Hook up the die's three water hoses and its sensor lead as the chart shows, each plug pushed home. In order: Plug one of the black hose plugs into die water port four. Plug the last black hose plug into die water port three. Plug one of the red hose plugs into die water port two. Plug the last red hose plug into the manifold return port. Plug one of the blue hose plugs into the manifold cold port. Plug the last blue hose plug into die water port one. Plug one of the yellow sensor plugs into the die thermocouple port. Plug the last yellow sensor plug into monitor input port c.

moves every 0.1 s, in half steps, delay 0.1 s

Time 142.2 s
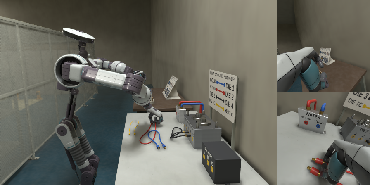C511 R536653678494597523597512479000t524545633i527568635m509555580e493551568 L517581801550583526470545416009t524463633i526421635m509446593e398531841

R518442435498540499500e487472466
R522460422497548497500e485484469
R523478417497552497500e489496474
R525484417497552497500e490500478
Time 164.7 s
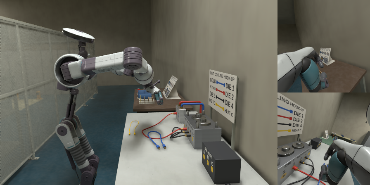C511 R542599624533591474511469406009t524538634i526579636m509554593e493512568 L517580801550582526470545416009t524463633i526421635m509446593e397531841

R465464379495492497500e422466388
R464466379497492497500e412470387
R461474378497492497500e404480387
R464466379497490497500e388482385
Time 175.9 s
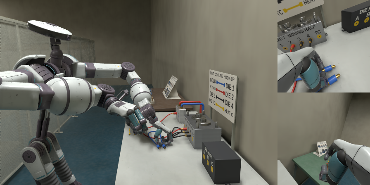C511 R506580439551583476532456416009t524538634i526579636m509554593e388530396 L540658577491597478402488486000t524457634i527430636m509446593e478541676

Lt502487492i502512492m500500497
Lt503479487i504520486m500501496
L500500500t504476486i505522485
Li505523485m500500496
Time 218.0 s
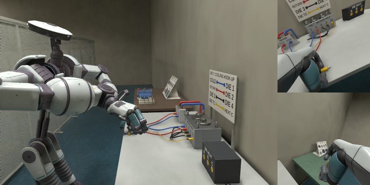C511 R506580439551583476532456416009t524538634i526579636m509554593e388530396 L480659632501599483400500498007t524461633i526422635m508445593e413547733

Lt500497500i501505500
Lt500497500i501505500
Lt500497500i500505500
Lt501493496i501508495m500500498
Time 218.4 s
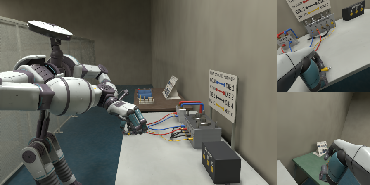C511 R506580439551583476532456416009t524538634i526579636m509554593e388530396 L480659632501599483400501498000t524457634i527428636m508445593e413547733

Lt502484490i503516489m501501496
Lt504477485i505522484
Lt504478487i504521486m500500496
Lt504477487i502522486m500500496
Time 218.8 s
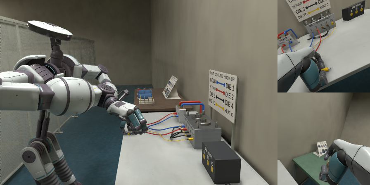C511 R506580439551583476532456416009t524538634i526579636m509554593e388530396 L480659632501599483400501498000t524455632i529430634m509446590e413547733

Lm500500496
Lm500500496
Lm500500496
hold
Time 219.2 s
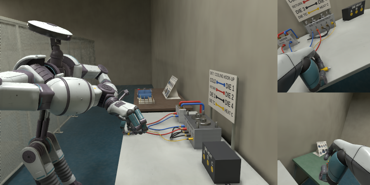C511 R506580439551583476532456416009t524538634i526579636m509554593e388530396 L480659632501599483400501498000t524454632i528430635m509446585e413547733

L500498500m500500496
L500480500
L500460500
L500436500m500498499e476470511
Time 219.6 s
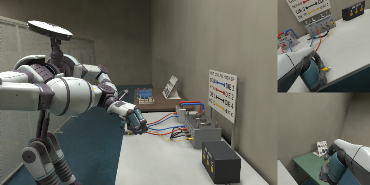C511 R506580439551583476532456416009t524538634i526579636m509554593e388530396 L480658632501599483400500498000t524454632i528430635m509446580e413547733

L498422501e470466512
L500416500e466468513
L498428501e468476513
L502440499
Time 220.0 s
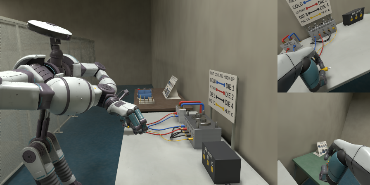C511 R506580439551583476532456416009t524538634i526579636m509554593e388530396 L480643632501599483400501498000t524454632i528430635m509444579e407541735

L502456499
L499476498
L500490500
hold
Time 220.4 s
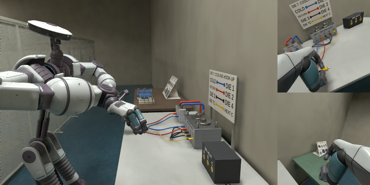C511 R506580439551583476532456416009t524538634i526579636m509554593e388530396 L480634632501599483400501498000t524454632i528430635m509444579e403538737

hold
hold
B501498500
B504493500
B507487500
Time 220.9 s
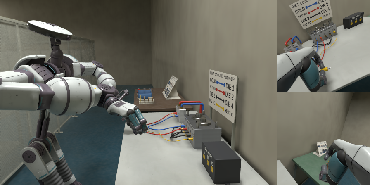C511 R506580439551583476532456416009t524538634i526579636m509554593e388530396 L480633632501599483400501498000t524454632i528430635m509444579e403538737

B509481500
B511477500
B513472500
B515469500
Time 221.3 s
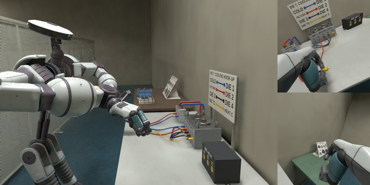C511 R510580432551583475532456416009t524538634i526579636m509554593e392530389 L484633625501599483400501498000t524454632i528430635m509444579e406538730

B517466500
B518464500
B519462500
B519461500
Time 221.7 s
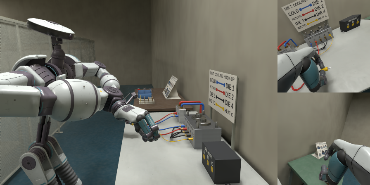C511 R515580420551583475532456416009t524538634i526579636m509554593e399530376 L489633613501599483400501498000t524454632i528430635m509444579e413538716

B519461500
B519461500
B518463500
B517466500
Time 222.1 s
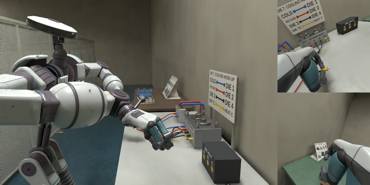C511 R523580404551583476532456416009t524538634i526579636m509554593e407530360 L497633597501599483400500498000t524454632i528430635m509444579e421538700

B515469500
B514473500
B512477500
B509482500
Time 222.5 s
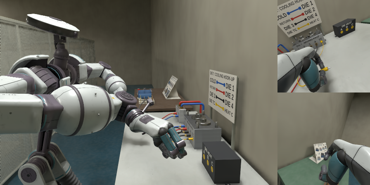C511 R531580389551583476532456416009t524538634i526579636m509554593e413530347 L505633582501599483400500498000t524454632i528430635m509444579e427538687

B506487500
B504492500
hold
Lt506478487
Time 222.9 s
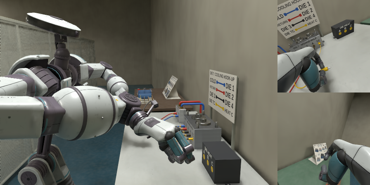C511 R534581383551583476532456416009t524538634i526579636m509554593e416530341 L508633576501599483400500498000t524454632i528430635m509444579e430538682

hold
hold
hold
hold
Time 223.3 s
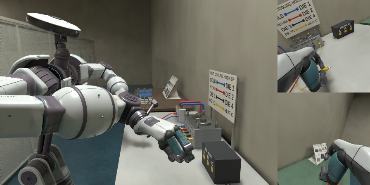C511 R534580384551583475532456416009t524538634i526579636m509554593e416530341 L508633577501599483400501498000t525455632i528430635m509444579e430538682

L511502478501490502500
L522504457499480502500
L535506431499470504500
L544508416500462506500e660518426
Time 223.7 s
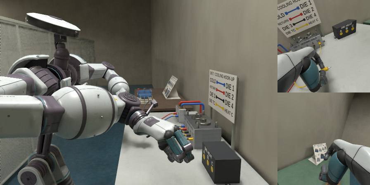C511 R534580383551583475532456416009t524538634i526579636m509554593e416530341 L509633574501599483400500493000t525455632i528430635m509444579e438539679

L549506406500458506500e672520406
L551506404500458506500e660524395
L547508405500458506500e646530386
L547506405499458504500e630532382
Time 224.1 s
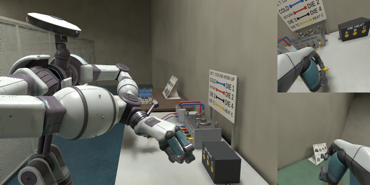C511 R534581383550583475532456416009t524538634i526579636m509554593e417530341 L519635555502598481407495464000t525455632i528430635m509444579e470543663

L545508405499458504500e613536381
L547506405499458504500e598536379
L549506404497458505500e584536380
L549508406497458505500e572538381
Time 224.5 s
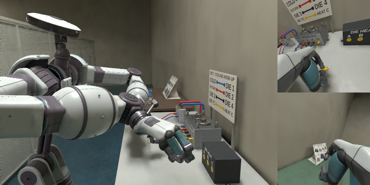C511 R534580384551583475532456416009t524538634i526579636m509554593e416530341 L528636538503598481420491441000t525455632i528430635m509444579e493550640

L545510407497458505500e562538384
L547506407497458503500e552536385
L545508407495458503500e542538387
L548506408494458502500e535536389
